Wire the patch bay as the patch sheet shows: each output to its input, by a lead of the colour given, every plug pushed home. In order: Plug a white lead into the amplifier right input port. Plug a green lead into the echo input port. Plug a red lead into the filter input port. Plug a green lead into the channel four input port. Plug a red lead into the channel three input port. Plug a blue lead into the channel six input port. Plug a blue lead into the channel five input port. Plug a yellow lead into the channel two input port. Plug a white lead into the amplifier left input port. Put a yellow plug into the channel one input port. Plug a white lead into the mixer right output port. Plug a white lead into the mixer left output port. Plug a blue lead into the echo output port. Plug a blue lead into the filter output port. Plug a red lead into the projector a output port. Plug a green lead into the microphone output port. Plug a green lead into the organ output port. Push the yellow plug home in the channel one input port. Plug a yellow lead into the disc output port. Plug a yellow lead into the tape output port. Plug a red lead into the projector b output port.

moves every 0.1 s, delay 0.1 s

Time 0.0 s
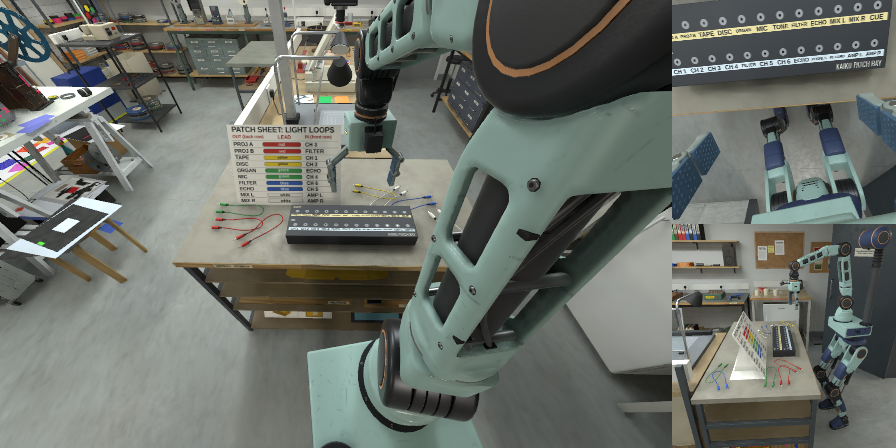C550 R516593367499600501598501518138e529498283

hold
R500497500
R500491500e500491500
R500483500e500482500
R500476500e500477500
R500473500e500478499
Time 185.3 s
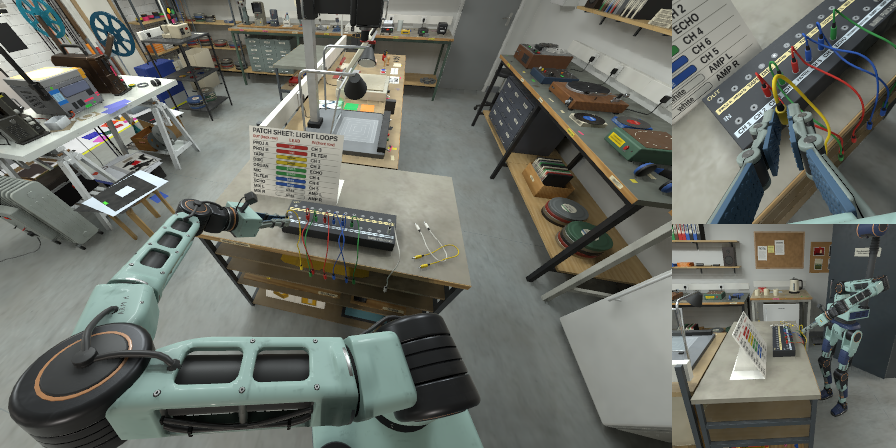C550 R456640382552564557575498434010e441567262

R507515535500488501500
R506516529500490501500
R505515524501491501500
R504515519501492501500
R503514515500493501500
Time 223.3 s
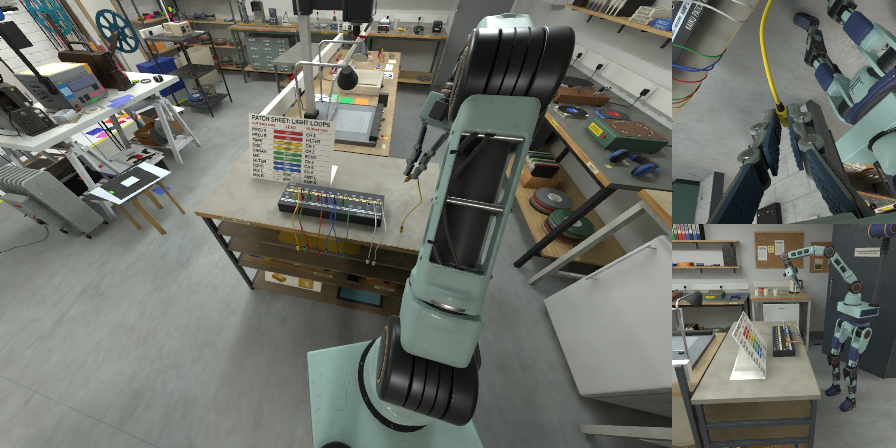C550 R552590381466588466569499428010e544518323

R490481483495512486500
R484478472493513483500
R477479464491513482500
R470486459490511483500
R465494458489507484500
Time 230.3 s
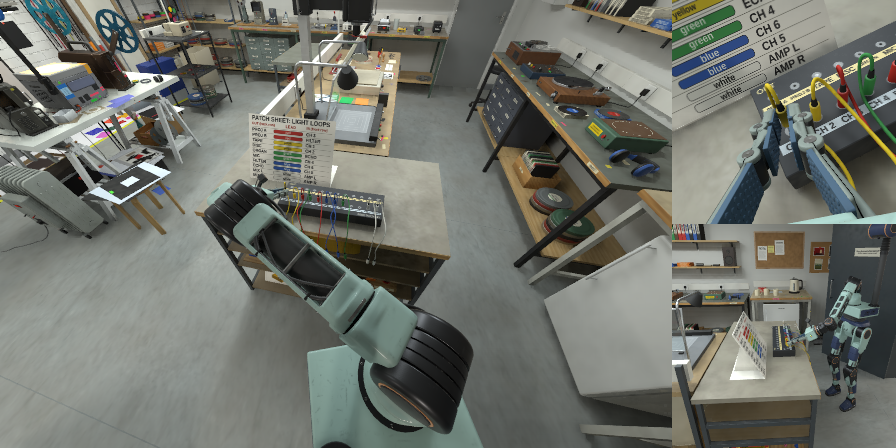C550 R443656434537552577590501456010e459569321

hold
hold
hold
R501501500
R501502500500500499500
R501503500
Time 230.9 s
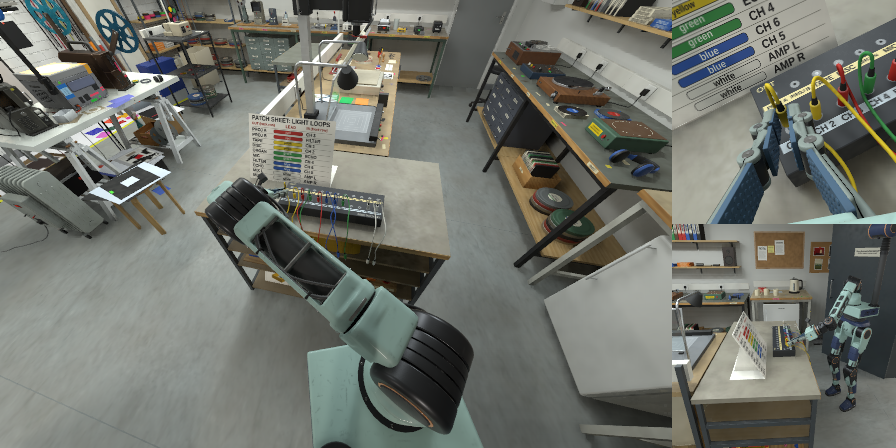C550 R443656434537552577590500456010e459569321

R500503500
R500504500
R500506500
R500505500
R500505500500500500500
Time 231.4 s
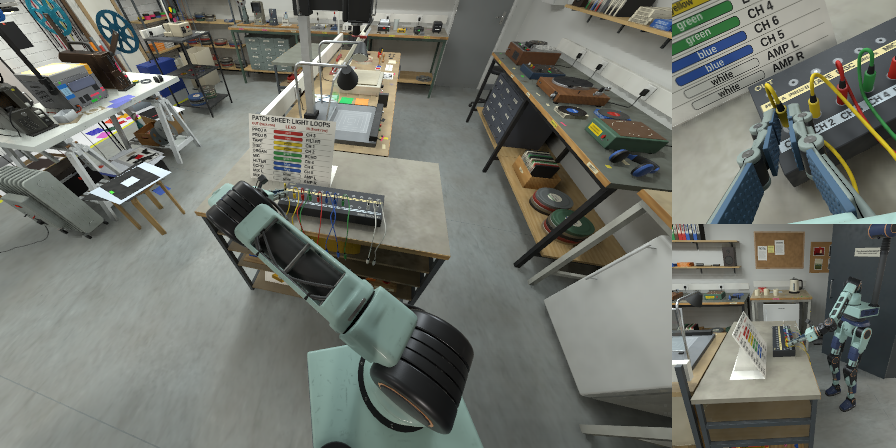C549 R443657434538551577590500456010e459571322

hold
hold
R500501502
R500497502
R500498502
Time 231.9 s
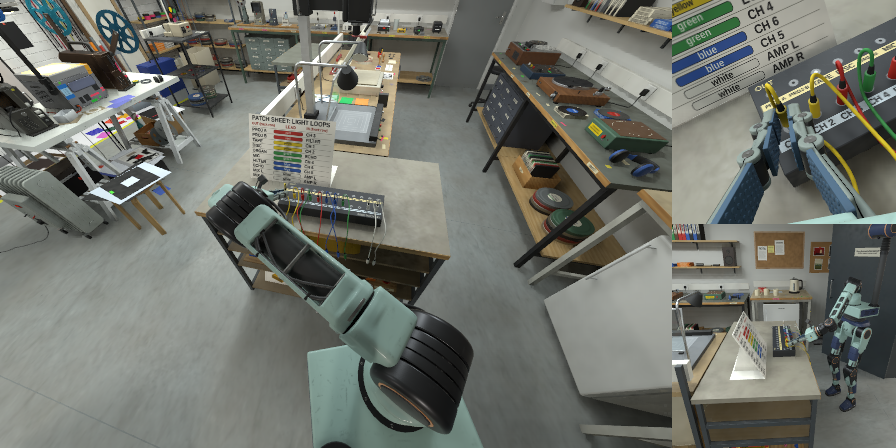C550 R443657434538551577590500456010e459571321

R501500501
R500504501
R500506501
R500505500
hold
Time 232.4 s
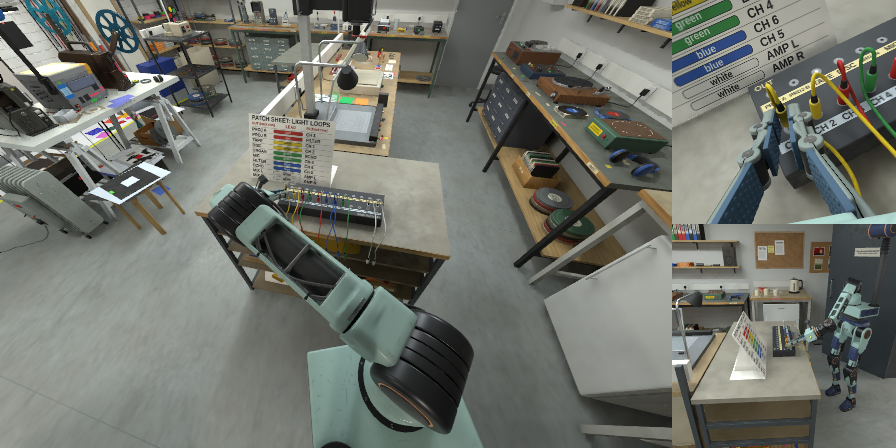C550 R443658434538551577590500456010e459572322

hold
R499507500
R499511501
R499514501
R499514500
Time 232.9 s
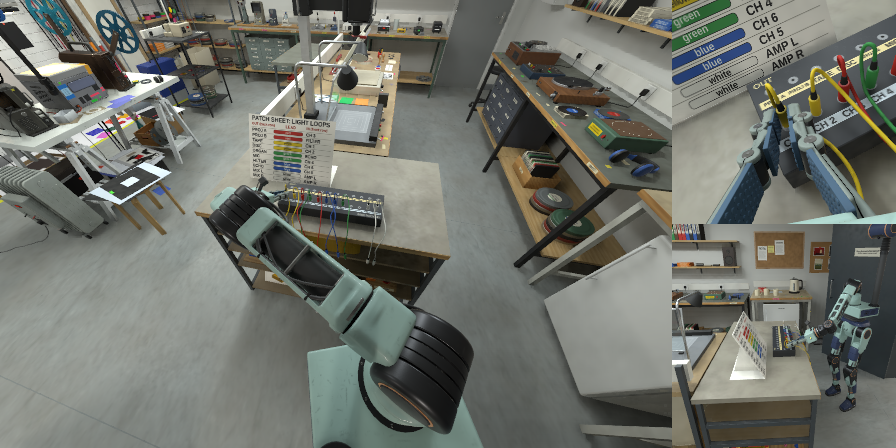C549 R443660435538550578590500456010e459575323

R499514500
hold
hold
R499514499
R499515499
hold
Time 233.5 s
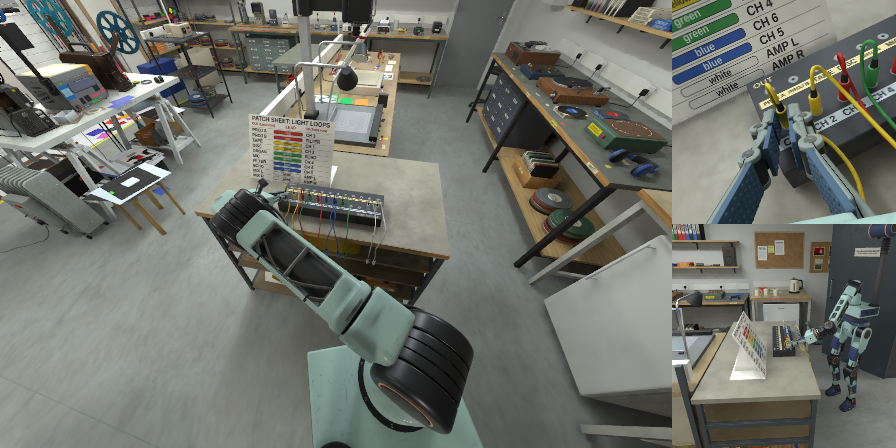C549 R443660435539549578590500456010e458576322

hold
R499515500
R498516501
R500516500
R501515499
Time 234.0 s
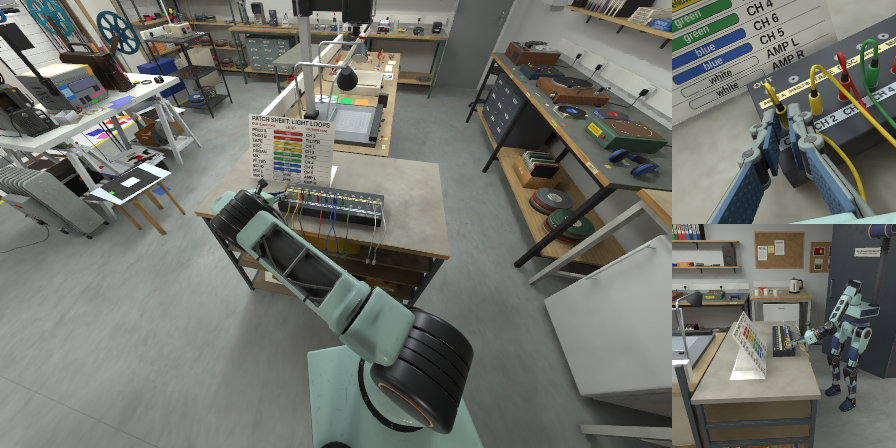C549 R442660435539549578590500456010e458576323

R501515500
hold
R500515499
R499515498
hold
R500515499
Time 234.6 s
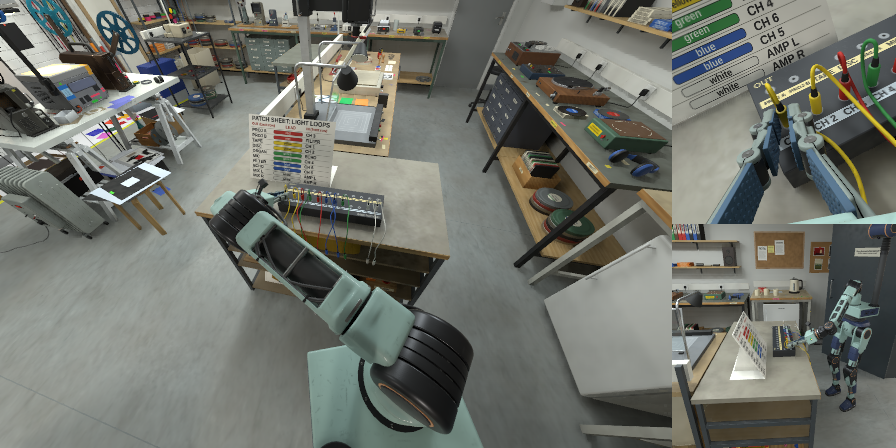C549 R443660435538548579590500456010e458576322

R500515500
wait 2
R500507500
R500501500
R500500500
R500500500499500501514
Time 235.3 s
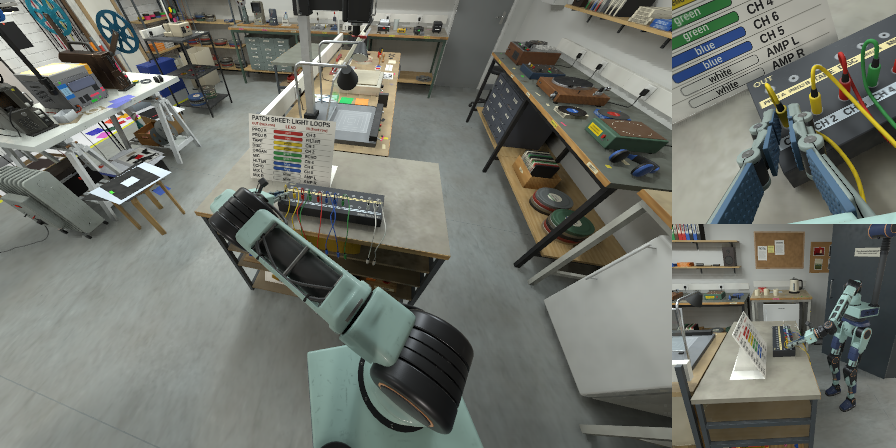C550 R443660434538551577590500456010e459574322

R500500500500500500511
R500500501500500500500
hold
R500499499
R496492491
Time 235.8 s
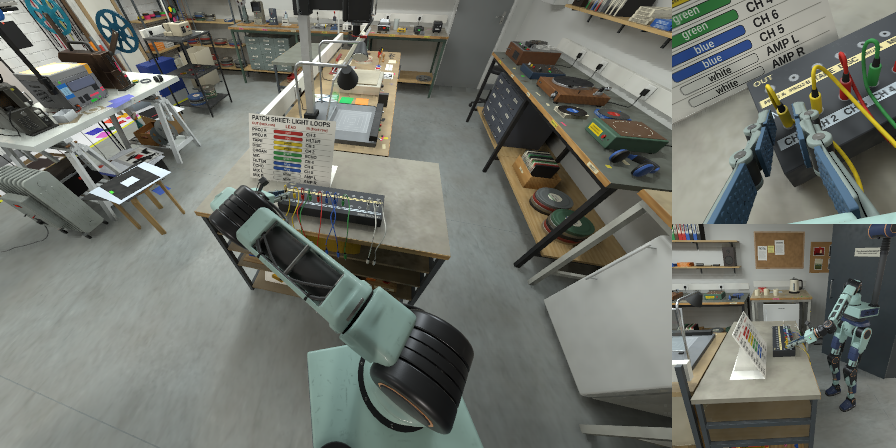C550 R443660434538551577590500456022e459573322

R492484484
R488476477
R488471474
R486466471
R486467472
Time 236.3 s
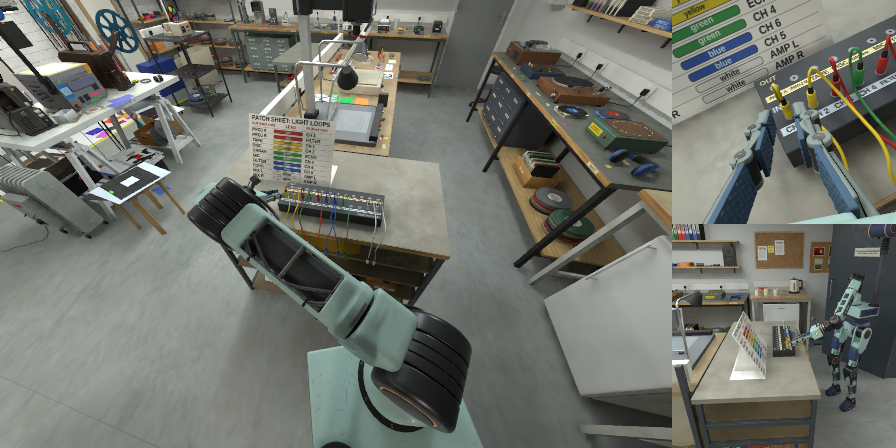C550 R438649424537551578590501457022e456559312

R491479482
R497493494
hold
hold
hold
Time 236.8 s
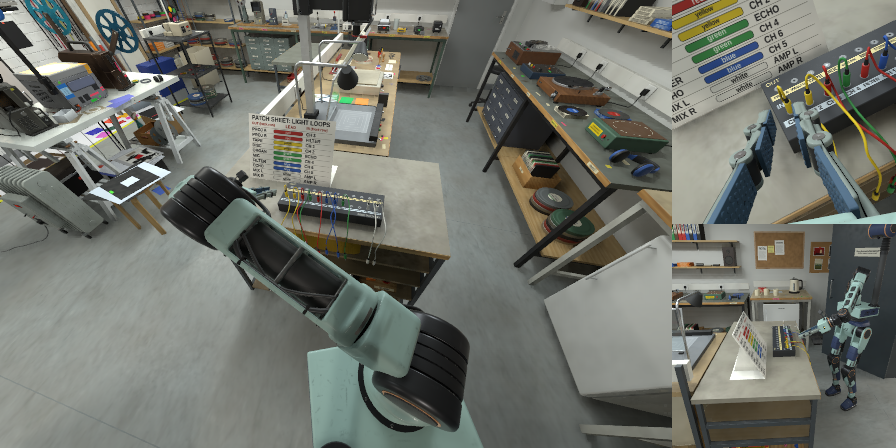C550 R435641418538551577590500456022e456555309

B500502500
B500507500
B499512500
B498517500
B497521500
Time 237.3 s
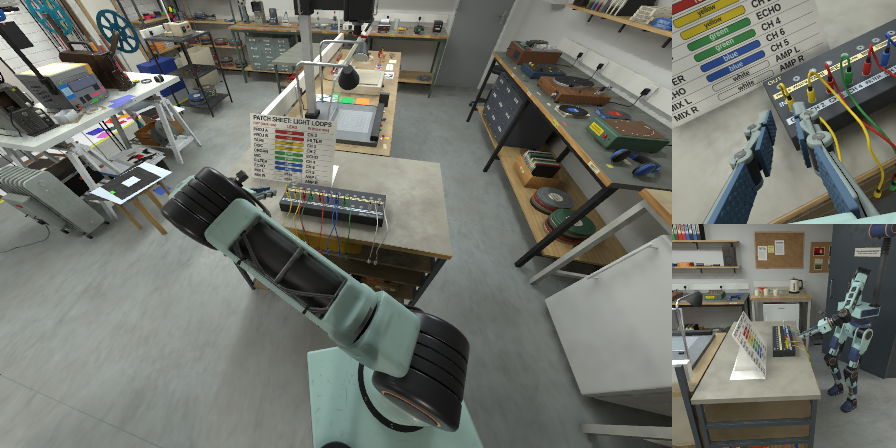C550 R435642418538551577590500456022e455555309

B496525500
B496528500
B496531500
B495533500
B495536500
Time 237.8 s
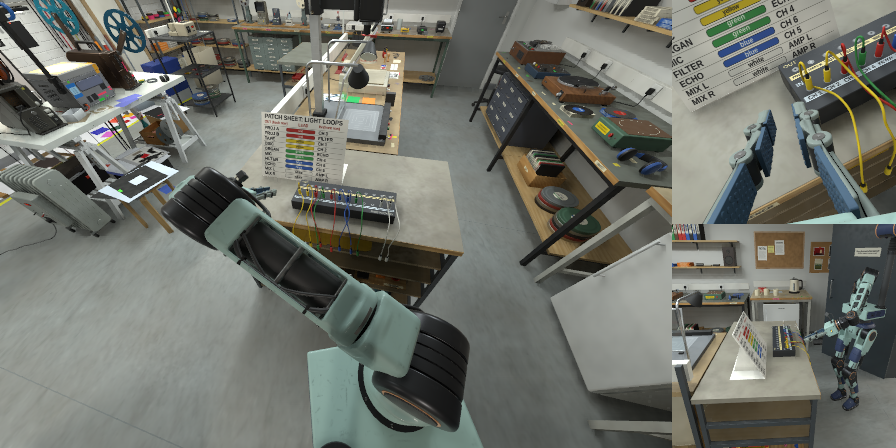C550 R435641418538551577590500456022e454555308

B495537500
B495538500
B494538499
B495536499
B495536500
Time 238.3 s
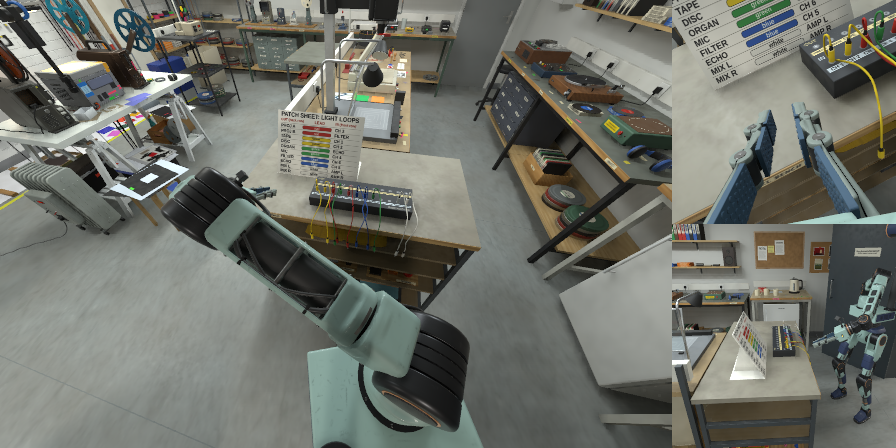C550 R435641418538551577590500456022e454555309

B495534500
B496531500
B496528500
B497525500
B497521500
